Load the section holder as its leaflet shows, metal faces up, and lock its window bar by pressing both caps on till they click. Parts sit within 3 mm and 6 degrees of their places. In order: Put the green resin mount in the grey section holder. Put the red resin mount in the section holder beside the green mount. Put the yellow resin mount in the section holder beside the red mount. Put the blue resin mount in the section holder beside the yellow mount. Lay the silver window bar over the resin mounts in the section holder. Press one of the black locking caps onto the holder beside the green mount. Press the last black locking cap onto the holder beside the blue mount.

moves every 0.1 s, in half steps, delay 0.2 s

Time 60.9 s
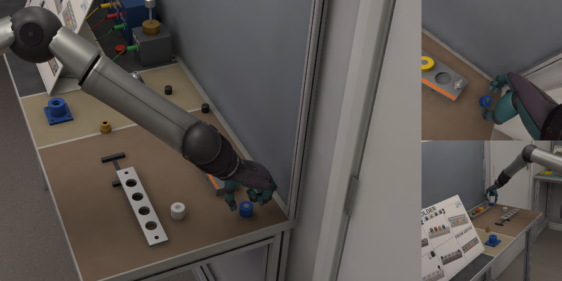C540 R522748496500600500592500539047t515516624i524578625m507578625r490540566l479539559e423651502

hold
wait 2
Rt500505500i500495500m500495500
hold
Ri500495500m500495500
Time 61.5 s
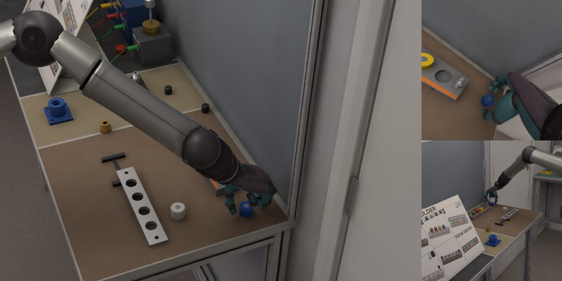C540 R522750496500600500592500539047t515516624i524578625m507578625r490540566l479539559e424652501

Rt499504500i500495500m500495500
Ri500495500m500495500
Rt500504500i500495500m500495500
Rt500504500i500495500m500495500
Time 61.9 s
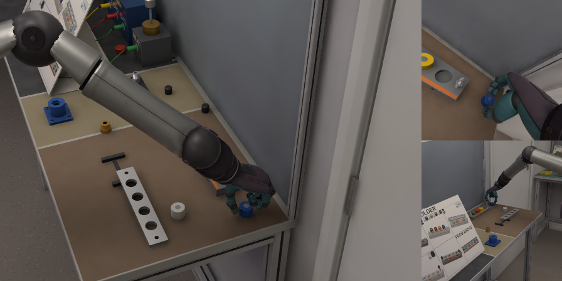C540 R522750496500600500592500539036t515521624i524572625m507572625r490540566l479539559e424652501

Rt500504500i500495500m500495500
Rt500504500i500494500m500495500
Rt500502500i500498500m500499500
Rt501508498i499497498m500498498r500500499l500500499
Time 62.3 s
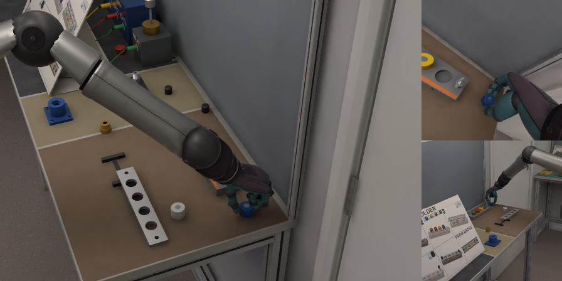C540 R522750496500600500592500539026t515525624i524566626m507566625r490540566l479539559e424652501

R498500499t501514497i499495498m499495498r500500497l500500497
R498490499t501515496i499494498m499494497
R500470500t501514496i499492498m500493498r500500497l501501497
R498448499t501514496r500500497l501501498
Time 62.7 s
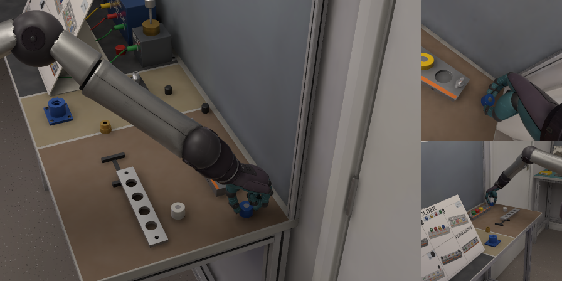C540 R522750496500600500592500539024t515526624i524565625m506565625r490540565l479540558e424652501

R496432501m500493498l501501498
R496436501r500500497l500500498
R496456501
Rr500501497l500500498
